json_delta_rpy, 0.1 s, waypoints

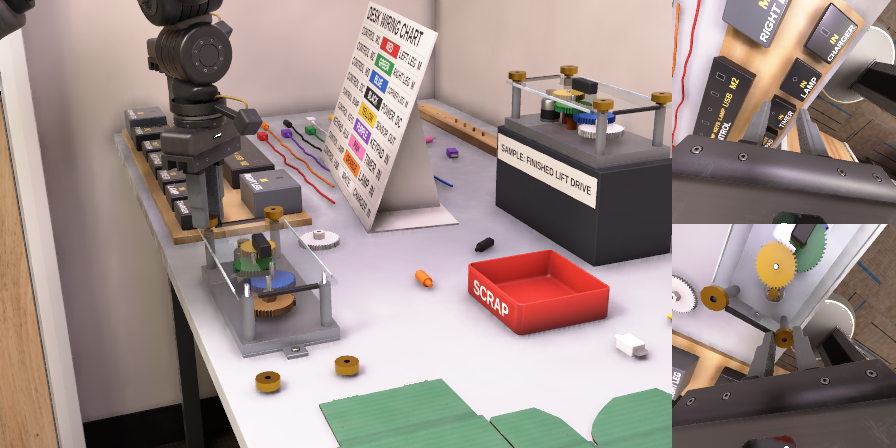R 401 -122 890, 0 -1 -100, -67 -74 0, 24. L 434 191 953, 0 0 -100, -94 -33 0, 35. Base. Camera 251 -1207 1272, 27 90 -35, 95 -30 -3

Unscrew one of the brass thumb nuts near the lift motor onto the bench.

{"right": {"position": {"x": 0.1, "y": 2.2, "z": 0.7}, "rotation": {"roll": 0.1, "pitch": 0.0, "yaw": 28.3}, "grip": 0.18}, "left": {"position": {"x": -0.1, "y": 0.1, "z": 0.2}}, "base": {"forward": -0.4, "left": 0.0, "turn_left": -0.1}}
